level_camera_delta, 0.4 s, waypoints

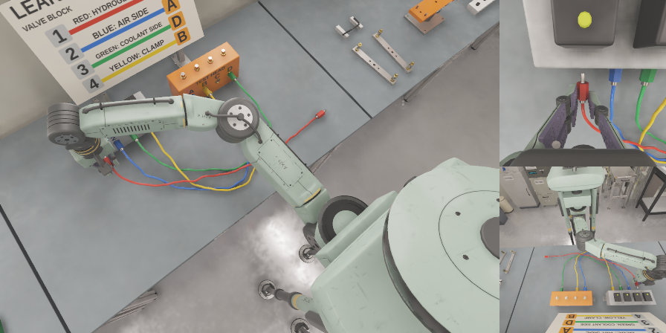R -342 839 293, 0 100 0, 79 0 62, 17. Base. Camera 902, 7 94 33, 100 -7 0

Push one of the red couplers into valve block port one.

R490502515500499500483 B500500500
